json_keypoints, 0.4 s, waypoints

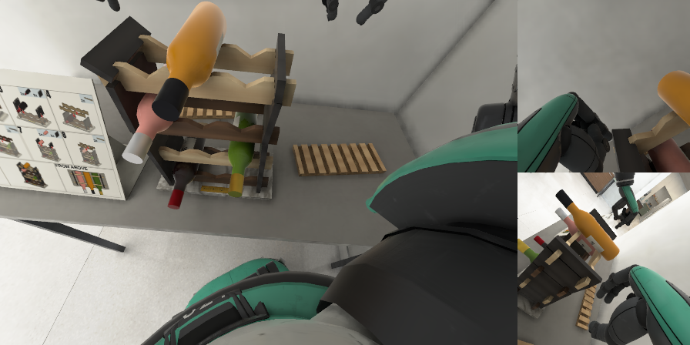R 386 -324 406, 23 0 -97, 48 87 11, 34, tips 15 22 125, 24 71 126, 6 72 126, -10 41 66, -22 39 59. L 545 -7 391, 29 -17 -94, -82 47 -33, 0, tips 21 -44 81, 17 -48 125, 7 -44 74, -10 -40 66, -22 -39 60. Base. Head -27 50. Camera 130 -35 500, 45 -29 -84, -45 -89 7
{"right": {"points": [358.0, -324.2, 522.3, 372.5, -348.0, 402.5, 398.7, -300.9, 408.6], "thumb": [15.0, 22.1, 124.8], "index": [23.6, 71.3, 126.1], "middle": [6.0, 71.5, 125.7], "ring": [-10.2, 40.6, 66.2], "little": [-21.8, 39.1, 59.3]}, "left": {"points": [510.9, 13.9, 504.3, 537.2, -1.9, 387.9, 553.5, -11.2, 394.6], "thumb": [21.2, -44.4, 80.6], "index": [17.1, -48.3, 124.7], "middle": [6.6, -43.7, 74.4], "ring": [-10.2, -40.5, 66.1], "little": [-22.3, -38.6, 60.0]}, "base": [0.0, 0.0, 0.000], "head": [-0.470, 0.873]}

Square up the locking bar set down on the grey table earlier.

{"right": {"points": [346.0, -216.8, 506.6, 372.7, -234.4, 388.6, 394.0, -193.7, 396.6], "thumb": [15.1, 25.7, 124.1], "index": [23.6, 68.6, 125.4], "middle": [6.0, 68.5, 124.7], "ring": [-10.2, 39.6, 66.2], "little": [-21.3, 39.5, 58.9]}, "left": {"points": [510.8, 13.8, 504.3, 537.2, -2.0, 387.9, 553.5, -11.4, 394.6], "thumb": [22.0, -44.1, 80.4], "index": [16.8, -47.2, 124.0], "middle": [6.6, -43.7, 74.3], "ring": [-10.1, -40.2, 66.7]}, "head": [-0.468, 0.872]}
